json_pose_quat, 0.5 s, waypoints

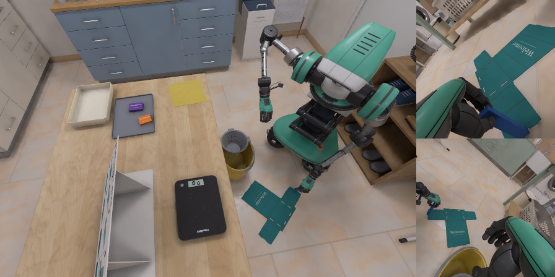R 445 -230 654, 0 0 -100, 58 82 0, 50, tips 15 14 124, 21 79 126, 4 79 126, -12 80 122, -27 82 110. L 407 216 122, 8 5 -99, -100 -2 -9, 9, tips 15 -33 124, 21 -57 126, 4 -57 126, -13 -50 122, -27 -53 109. Base. Camera 1274 110 1657, -38 -40 -83, -71 71 -2
{"right": {"position": [0.445, -0.230, 0.654], "rotation": [0.002, -0.303, -0.953, 0.001], "gripper": 0.050, "thumb": [0.015, 0.014, 0.124], "index": [0.021, 0.079, 0.126], "middle": [0.004, 0.079, 0.126], "ring": [-0.012, 0.080, 0.122], "little": [-0.027, 0.082, 0.110]}, "left": {"position": [0.407, 0.216, 0.122], "rotation": [0.049, -0.716, 0.697, -0.012], "gripper": 0.009, "thumb": [0.015, -0.033, 0.124], "index": [0.021, -0.057, 0.126], "middle": [0.004, -0.057, 0.126], "ring": [-0.013, -0.050, 0.122], "little": [-0.027, -0.053, 0.109]}, "base": [0.000, 0.000, 0.000]}

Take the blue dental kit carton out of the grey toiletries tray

{"right": {"rotation": [0.002, -0.303, -0.953, 0.002], "little": [-0.027, 0.081, 0.109]}, "left": {"position": [0.407, 0.216, 0.123], "gripper": 0.000, "thumb": [0.016, -0.043, 0.121], "index": [0.021, -0.051, 0.124], "middle": [0.004, -0.053, 0.124]}, "base": [0.045, 0.114, -0.154]}
